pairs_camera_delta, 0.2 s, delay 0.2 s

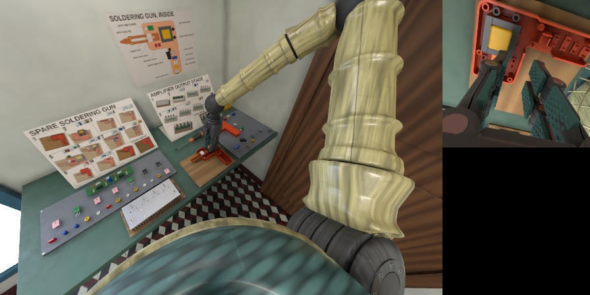R -55 -11 780, -12 75 65, 66 55 -51, 28. Base. Head -27 47. Camera 1454, 0 -68 -73

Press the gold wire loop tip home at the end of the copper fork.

position x=+106 y=-17 z=+19 rotation rx=+2.8 ry=+2.9 rz=-2.7 | base forward=+0 left=+0 turn_left=+0.0 | head pan=+0.1 tilt=+0.0
